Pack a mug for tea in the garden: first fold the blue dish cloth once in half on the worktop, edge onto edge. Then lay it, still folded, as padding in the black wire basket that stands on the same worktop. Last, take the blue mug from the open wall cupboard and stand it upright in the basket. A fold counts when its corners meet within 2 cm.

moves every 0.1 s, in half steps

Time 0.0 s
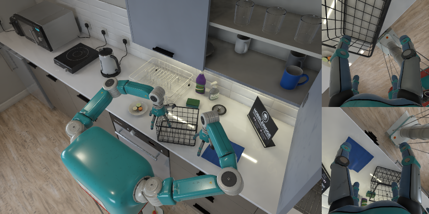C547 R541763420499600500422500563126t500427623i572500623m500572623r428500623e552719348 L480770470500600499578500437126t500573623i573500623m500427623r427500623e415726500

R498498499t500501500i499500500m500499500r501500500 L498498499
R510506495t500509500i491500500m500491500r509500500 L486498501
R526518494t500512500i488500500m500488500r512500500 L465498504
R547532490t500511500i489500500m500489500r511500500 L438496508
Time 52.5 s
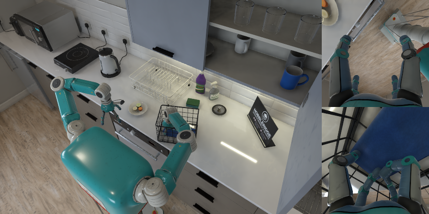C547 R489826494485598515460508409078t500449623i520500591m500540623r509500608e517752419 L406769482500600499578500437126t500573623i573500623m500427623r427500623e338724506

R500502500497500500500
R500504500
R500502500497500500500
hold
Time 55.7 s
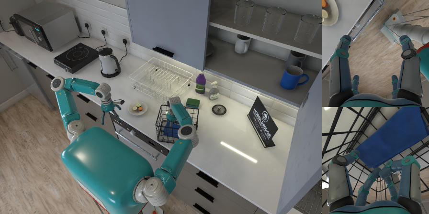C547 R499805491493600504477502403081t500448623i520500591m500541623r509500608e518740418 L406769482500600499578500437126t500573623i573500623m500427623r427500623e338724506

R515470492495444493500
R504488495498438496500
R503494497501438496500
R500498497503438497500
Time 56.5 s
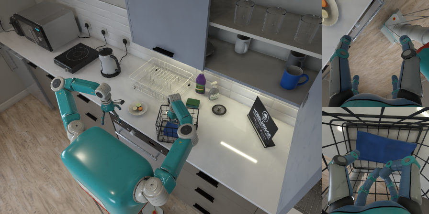C547 R501801489497600500562501421081t500448623i520500591m500541623r509500608e518739419 L406769482500600499578500437126t500573623i573500623m500427623r427500623e338724506

R498498496500436497500
R501498496501436498500
R501500496501440498500
R498516490497452497500
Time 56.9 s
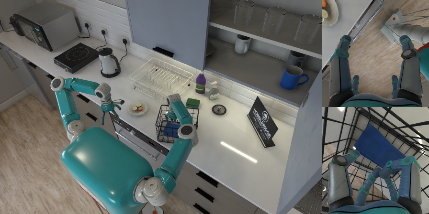C547 R502802489499600499590500457081t500448623i520500591m500541623r509500608e518739418 L406769482500600499578500437126t500573623i573500623m500427623r427500623e338724506

R492536485494466498500
R490554481491482495500
R488558480490494497500
R490550481490500497500
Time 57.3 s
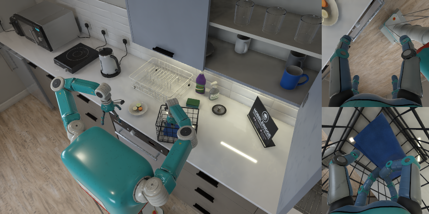C547 R500812485502600493596496473081t500448623i520500591m500541623r509500608e517745419 L406769482500600499578500437126t500573623i573500623m500427623r427500623e338724506

R493536486
R496520492497502497500
hold
R498498499500500500500
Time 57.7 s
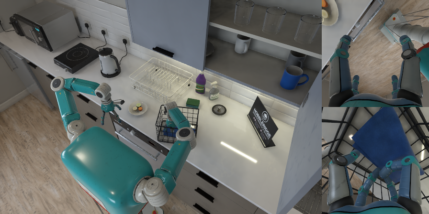C547 R499818483504599490596494472081t500448623i520500591m500541623r509500608e516748420 L406769482500600499578500437126t500573623i573500623m500427623r427500623e338724506

R498496499
hold
R498498499
R498512496
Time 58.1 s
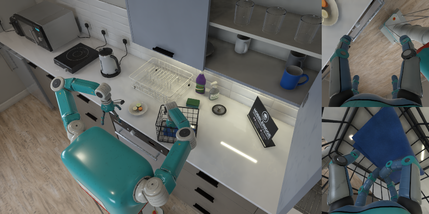C547 R499818483503599490596494472081t500448623i520500591m500541623r509500608e516748420 L406769482500600499578500437126t500573623i573500623m500427623r427500623e338724506

R495526493500498500500
R495530493
R498524496
R500518497
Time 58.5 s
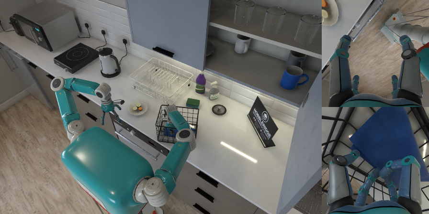C547 R498824482503599490596494473081t500448623i520500591m500541623r509500608e516751420 L406769482500600499578500437126t500573623i573500623m500427623r427500623e338724506

R500514497
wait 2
R498500499
hold
Rm500512500
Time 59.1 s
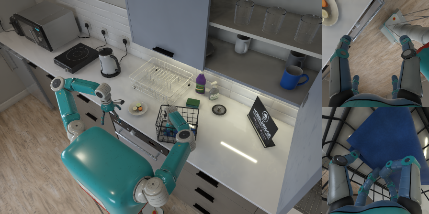C547 R498826482503599490596495473081t500448623i520500591m500541623r509500608e515752420 L406769482500600499578500437126t500573623i573500623m500427623r427500623e338724506

hold
Rm500510500
hold
hold
hold
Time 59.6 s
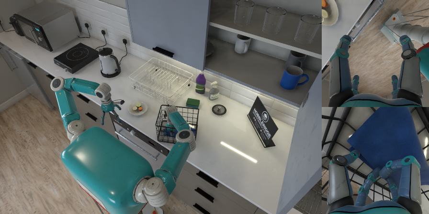C547 R498826482503599490596495473091t500448623i520500591m500552623r509500608e515752420 L406769482500600499578500437126t500573623i573500623m500427623r427500623e338724506

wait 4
R500502500502496504500
R502502501502494507500
R503502500500496506500
hold
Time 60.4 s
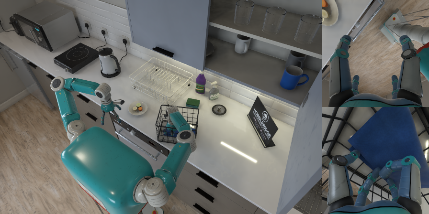C547 R499826483500600491597498476091t500448623i520500591m500552623r509500608e516753419 L406769482500600499578500437126t500573623i573500623m500427623r427500623e338724506

R498500499
hold
Rm500510500
hold
hold
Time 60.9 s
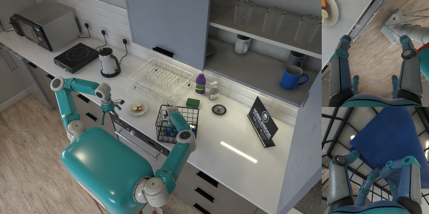C547 R498826483500600491597498476095t500448623i520500591m500556624r509500608e516753419 L406769482500600499578500437126t500573623i573500623m500427623r427500623e338724506

Rm500508500
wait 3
Rm500504499
hold
hold
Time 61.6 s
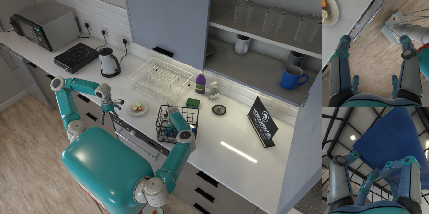C547 R498826483500600491597498476099t500449623i520500591m500561624r509500608e516753419 L406769482500600499578500437126t500573623i573500623m500427623r427500623e338724506

R500502497
R500502497500500500500
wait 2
Rm500505500
hold
Rm500505500
Rm500506500
Rm500507499
Rm500508499
